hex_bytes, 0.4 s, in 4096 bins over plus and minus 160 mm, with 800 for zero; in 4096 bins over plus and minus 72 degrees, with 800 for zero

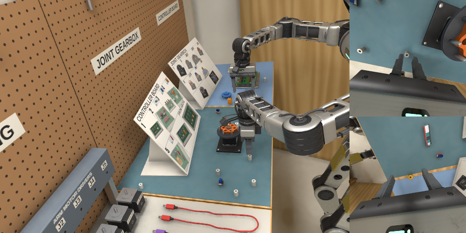R 220 596 1172, 0 100 0, -95 0 30, 73. L 165 676 837, 0 100 0, 26 0 97, 24. Base. Camera 728, -9 50 86, 98 18 0

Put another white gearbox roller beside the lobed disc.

8008008008008008005617F67DC9508008007F3C8A800800800
